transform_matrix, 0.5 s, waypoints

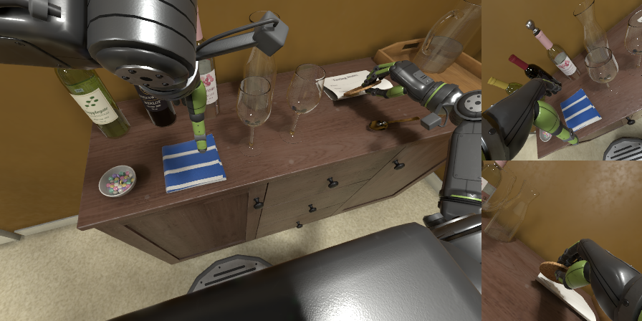R 469 -508 100, 67 22 -71, 68 21 70, 2, tips 15 38 123, 22 55 125, 4 56 124, -12 55 121, -28 54 109. L 360 -18 210, 0 0 -100, -100 0 0, 96, tips 15 12 123, 21 -106 124, 4 -106 125, -13 -107 122, -28 -104 102. Camera 89 -22 473, 53 -15 -83, -28 -96 0
right matrix: -0.308 0.680 0.665 0.469 0.951 0.215 0.221 -0.508 0.007 0.701 -0.713 0.100; gripper: 0.002; thumb: 0.015 0.038 0.123; index: 0.022 0.055 0.125; middle: 0.004 0.056 0.124; ring: -0.012 0.055 0.121; little: -0.028 0.054 0.109
left matrix: 0.001 -1.000 -0.001 0.360 -1.000 -0.001 0.001 -0.018 -0.001 0.001 -1.000 0.210; gripper: 0.096; thumb: 0.015 0.012 0.123; index: 0.021 -0.106 0.124; middle: 0.004 -0.106 0.125; ring: -0.013 -0.107 0.122; little: -0.028 -0.104 0.102

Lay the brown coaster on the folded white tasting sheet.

right matrix: -0.020 0.706 0.708 0.578 1.000 0.012 0.016 -0.563 0.003 0.708 -0.706 0.096; gripper: 0.000; thumb: 0.015 0.047 0.120; index: 0.020 0.048 0.123; middle: 0.005 0.052 0.123; ring: -0.012 0.055 0.120; little: -0.027 0.053 0.109
left matrix: 0.001 -1.000 -0.001 0.361 -1.000 -0.001 0.000 -0.017 0.000 0.001 -1.000 0.210
